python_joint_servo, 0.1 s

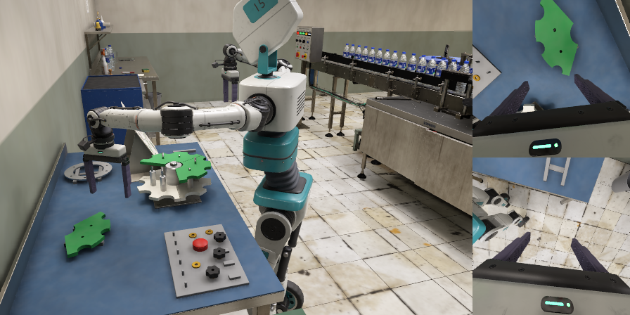R joints 117 78 -93 114 -75 109 -3, 360 -380 259, 0 0 -100, 66 -76 0, 108. L joints 109 66 -115 81 99 -83 109, 483 466 126, 0 -1 -100, 99 10 0, 120. Torso joints 403. Base. Camera -283 1383 699, 30 -88 -37, -94 -33 1
right.servo_j([2.043, 1.356, -1.626, 1.985, -1.308, 1.899, -0.045])
right.gripper.move(0.108)
left.servo_j([1.898, 1.149, -2.009, 1.417, 1.730, -1.457, 1.900])
left.gripper.move(0.120)
torso.move(0.403)
base.move(0.000, 0.000, 0.000)

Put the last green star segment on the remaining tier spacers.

left.servo_j([1.817, 1.147, -2.003, 1.199, 1.742, -1.421, 2.025])
